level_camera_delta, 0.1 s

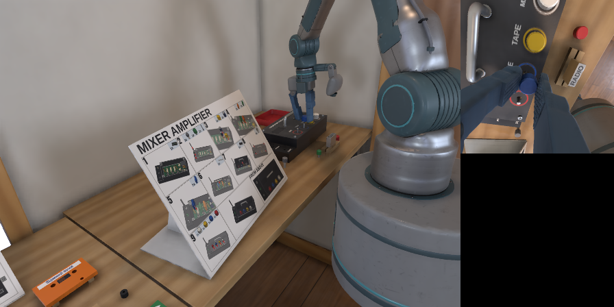R 252 377 1042, 8 99 -6, 80 -10 -59, 23. Base. Camera 1282, -3 43 90, 100 7 0

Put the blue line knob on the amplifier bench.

R499496500500500500477
